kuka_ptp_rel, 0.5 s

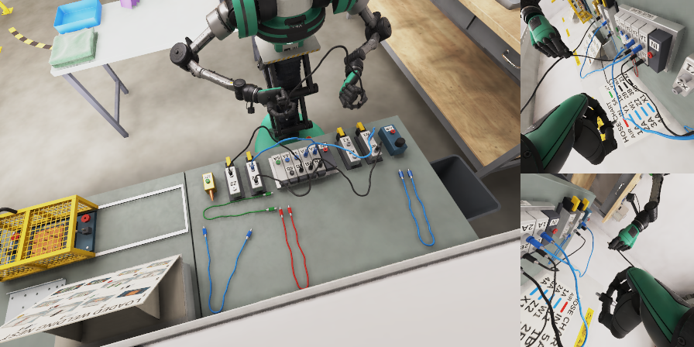R joints -3 66 -12 129 -35 7 4, 485 -157 277, 98 17 3, -17 99 0, 2, tips 18 34 106, 18 58 108, 7 45 63, -10 43 56, -22 42 51. L joints 12 44 -31 132 -6 -34 -39, 510 116 247, 97 20 -11, -20 98 0, 2, tips 20 -33 107, 19 -56 108, 6 -45 63, -10 -43 56, -22 -42 51. Torso joints 314. Base. Camera 1053 -339 992, -46 3 -89, 25 96 -9

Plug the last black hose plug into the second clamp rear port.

R: PTP_REL {A1 -3.97, A2 -10.83, A3 0.54, A4 -9.62, A5 -2.54, A6 10.06, A7 -7.84}
R: GRIP(0.0)
L: PTP_REL {A1 -3.22, A2 -5.48, A3 -2.08, A4 -6.51, A5 -6.52, A6 4.93, A7 0.46}
L: GRIP(0.0)
